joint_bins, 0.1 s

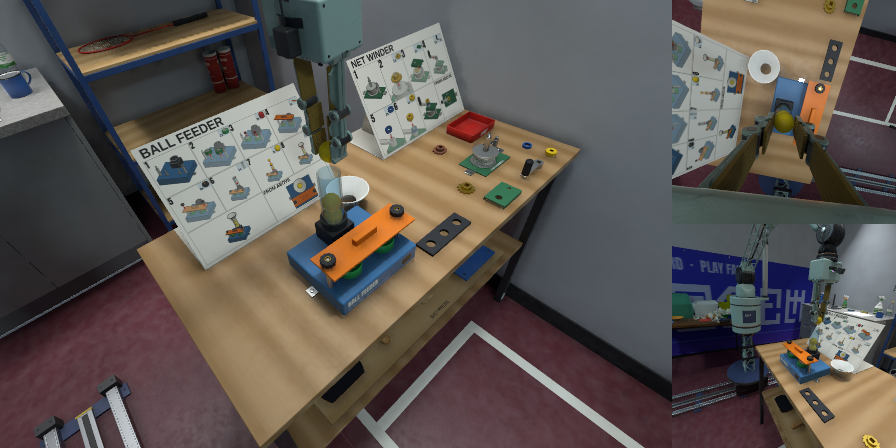R joints -11 43 92 0 44 7, 862 162 290, 2 0 -100, 7 -100 0, 38. Torso joints 255. Base. Camera 525 -275 626, 44 57 -70, 74 -67 -8

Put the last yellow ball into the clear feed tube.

128 129 130 128 125 128 41 128 128 128 128
